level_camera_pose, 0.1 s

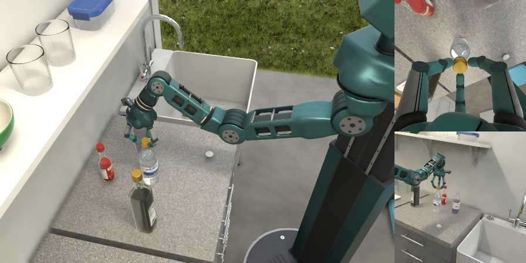R -186 900 865, 0 100 1, 97 -1 24, 33, tips 0 -25 151, 23 13 151, -21 12 151. Camera 1120, -1 71 71, 100 1 0
R454725466500600501597499524033t500500500i500500500m500500500

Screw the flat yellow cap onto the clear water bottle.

R453725466500600500579500562035t500499501i500500501m498501501
